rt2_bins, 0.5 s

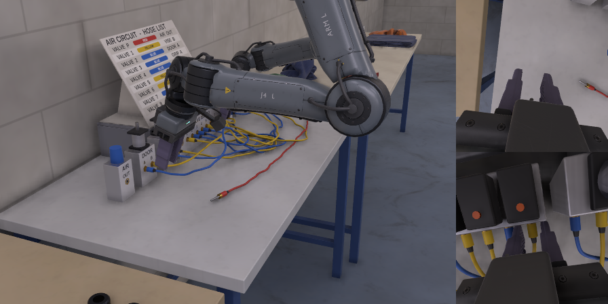R 489 -439 60, 34 0 -94, 1 -100 0, 26. L 307 246 193, 34 0 -94, 0 -100 0, 30. Base. Camera -253 1106 625, 40 -83 -38, -91 -42 -3

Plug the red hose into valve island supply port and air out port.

0 123 126 143 129 128 124 183 128 114 122 128 128 144 175 128 128 128
